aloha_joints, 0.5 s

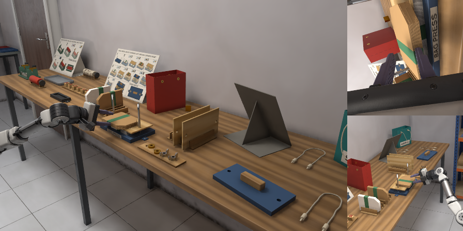R joints -62 48 94 139 -4 -73 -139, 731 -138 84, 90 -25 -37, -35 10 -93, 37. Torso joints 555. Base. Camera -130 -950 550, 81 46 -37, 49 -87 -1
[-1.075, 0.829, 1.639, 2.434, -0.072, -1.277, -2.419, 0.34, 0.555, 0.000, 0.000, 0.000]

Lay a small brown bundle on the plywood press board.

[-1.049, 0.828, 1.618, 2.406, -0.075, -1.268, -2.416, 0.34, 0.555, 0.000, 0.000, 0.000]
